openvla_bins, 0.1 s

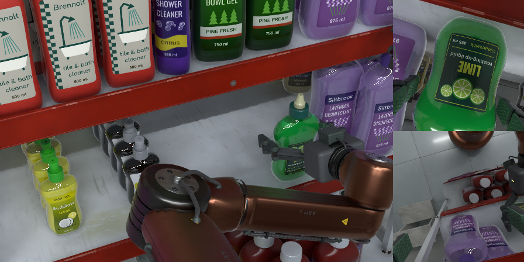R 411 -122 1077, 1 79 61, -92 25 -30, 138. L 191 5 1227, -36 -28 89, -92 24 -30, 117. Camera 858, -1 -79 -61

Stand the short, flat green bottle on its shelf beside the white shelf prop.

128 128 128 128 128 128 255 128 128 127 128 128 128 218
